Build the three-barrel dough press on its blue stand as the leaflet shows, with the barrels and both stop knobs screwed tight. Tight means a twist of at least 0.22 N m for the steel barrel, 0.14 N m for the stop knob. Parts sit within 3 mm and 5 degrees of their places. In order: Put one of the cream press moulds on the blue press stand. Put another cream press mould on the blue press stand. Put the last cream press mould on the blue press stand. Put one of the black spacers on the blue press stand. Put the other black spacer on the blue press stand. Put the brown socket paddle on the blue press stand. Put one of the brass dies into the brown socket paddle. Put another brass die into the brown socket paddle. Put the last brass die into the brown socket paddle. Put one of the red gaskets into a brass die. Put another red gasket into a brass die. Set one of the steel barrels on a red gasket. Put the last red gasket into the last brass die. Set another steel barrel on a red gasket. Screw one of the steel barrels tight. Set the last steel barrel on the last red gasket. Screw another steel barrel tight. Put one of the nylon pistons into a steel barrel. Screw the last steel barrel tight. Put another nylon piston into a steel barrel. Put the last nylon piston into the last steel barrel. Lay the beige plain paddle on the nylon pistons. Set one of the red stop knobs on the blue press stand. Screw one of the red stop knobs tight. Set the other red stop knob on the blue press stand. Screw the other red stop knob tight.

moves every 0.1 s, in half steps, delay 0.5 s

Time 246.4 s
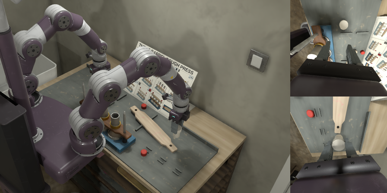C541 R540773507501600500560499580040e499666483 L448770577500600499583501556052e413659546

R429476536502504501500 L495538509
R427482537500504500500 L496536505501498498500
R426484539499504502500e464482516 L496532502
R426484539500506503500 L497526500
R426484539502506501500 L499518502
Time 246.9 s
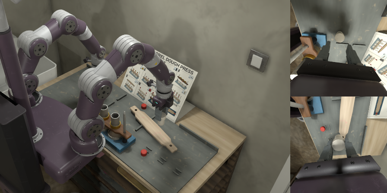C541 R520762517500600500563500578040e483654485 L445784588500600499576501566052e416671557

R426486536502504501500 L498512499
R427486534502504501500 L498506499
R431488527502504501500
R437490517500504503500
R445494502 L498498499
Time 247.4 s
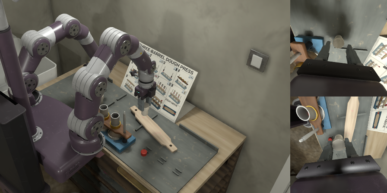C541 R502758526500600500566500575040e474650487 L444792589500600500575500566052e418676560

R450498488
R453500478
R460500473
R466502472
R471504475500500500500
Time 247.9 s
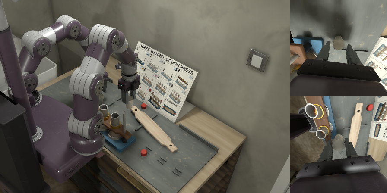C541 R483755533500600500569500572040e464648488 L444794589500600500575500566052e419677561

R476504479
R480506483
R486508485
R491510489
R494508495
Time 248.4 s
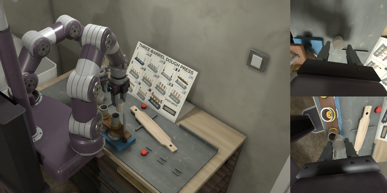C541 R473756527500600500569500573040e459646485 L444794589500600500575500566052e419677561

R495504496
hold
hold
hold
hold
